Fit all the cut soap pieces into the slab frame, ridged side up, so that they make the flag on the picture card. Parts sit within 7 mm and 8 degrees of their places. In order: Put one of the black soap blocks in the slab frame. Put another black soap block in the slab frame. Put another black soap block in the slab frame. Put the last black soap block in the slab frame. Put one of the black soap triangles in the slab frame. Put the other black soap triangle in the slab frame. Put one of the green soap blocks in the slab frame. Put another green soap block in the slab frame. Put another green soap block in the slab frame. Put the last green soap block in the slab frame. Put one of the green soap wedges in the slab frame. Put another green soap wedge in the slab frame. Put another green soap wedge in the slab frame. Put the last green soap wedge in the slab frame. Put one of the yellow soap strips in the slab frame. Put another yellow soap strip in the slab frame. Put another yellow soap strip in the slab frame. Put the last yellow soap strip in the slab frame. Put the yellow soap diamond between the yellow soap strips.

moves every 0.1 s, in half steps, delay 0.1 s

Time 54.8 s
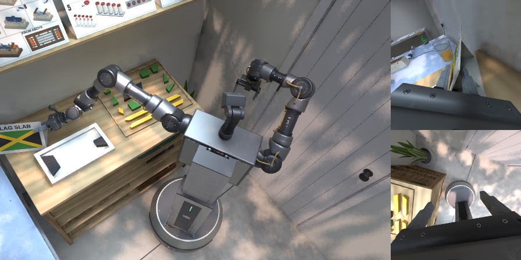C557 R623829522500600500593500464110e663746472 L343866456412529463481550584019e439795501

L502498500500500500491
hold
L500498500502500500496
hold
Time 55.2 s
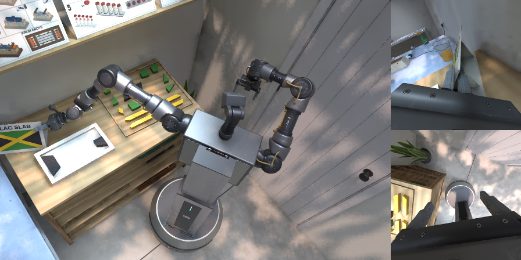C557 R623829522500600500593500464110e663746472 L343866456412529463481550584004e439795501

L500502500500500500497
hold
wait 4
L503500505
L508498513500498500500
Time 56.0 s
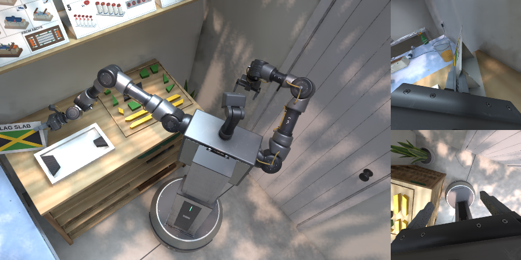C557 R623829522500600500593500464110e663746472 L343866456412529463481550584003e439795501

L513498522500496500500
L518496529500494500500
L522496538500494500500
L526496543500492500500
